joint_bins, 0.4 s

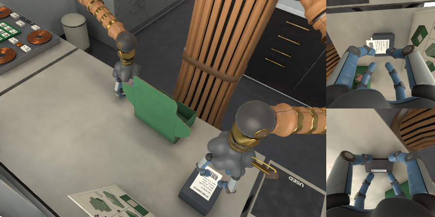R joints 67 73 -133 131 46 -73 -11, 387 -244 22, 0 0 -100, 3 100 0, 71, tips 0 -45 178, 45 -1 179, -1 45 179, -46 1 179. L joints 63 69 -90 113 70 -97 -90, 614 314 209, 0 0 -100, 75 66 0, 50, tips 0 35 179, 34 0 179, 0 -34 178, -34 0 179. Torso joints 516. Base. Camera 988 280 871, -56 -29 -78, -56 82 10

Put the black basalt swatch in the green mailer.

123 138 129 133 134 132 108 114 128 120 129 137 127 129 127 136 128 120 128 128 128 128 128 128 128 128 128 65 128 128 128 128 128 128 128 128 128 128 128 128 128 128 128 128
